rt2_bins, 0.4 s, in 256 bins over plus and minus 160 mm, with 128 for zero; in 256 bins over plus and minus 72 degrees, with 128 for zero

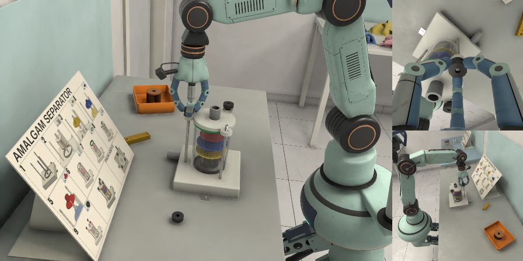R 443 44 208, 0 0 -100, 3 -100 0, 22, tips 0 -19 146, 16 9 145, -18 10 146. Base. Camera 487 968 685, -6 -86 -51, -100 3 7

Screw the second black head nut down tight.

0 128 128 128 128 128 43 242 128 128 128 128 128 128 128 128 128 128 128 128
